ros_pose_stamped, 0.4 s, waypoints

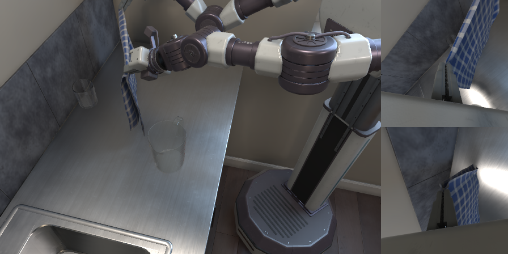R 512 -684 294, 54 -25 -80, -76 26 -59, 2. L 637 -346 298, 43 -71 -55, -76 5 -65, 2. Camera 837 351 869, -33 -55 -76, -85 52 0
right_pose: {position: {x: 0.5118, y: -0.6838, z: 0.2936}, orientation: {x: -0.545, y: 0.778, z: -0.271, w: 0.157}}
right_gripper: {position: 0.0022}
left_pose: {position: {x: 0.6370, y: -0.3461, z: 0.2980}, orientation: {x: 0.503, y: -0.723, z: 0.473, w: 0.030}}
left_gripper: {position: 0.0024}

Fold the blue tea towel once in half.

right_pose: {position: {x: 0.5240, y: -0.6895, z: 0.3069}, orientation: {x: -0.544, y: 0.776, z: -0.278, w: 0.158}}
right_gripper: {position: 0.0000}
left_pose: {position: {x: 0.6506, y: -0.3494, z: 0.3097}, orientation: {x: 0.502, y: -0.716, z: 0.485, w: 0.023}}
left_gripper: {position: 0.0043}
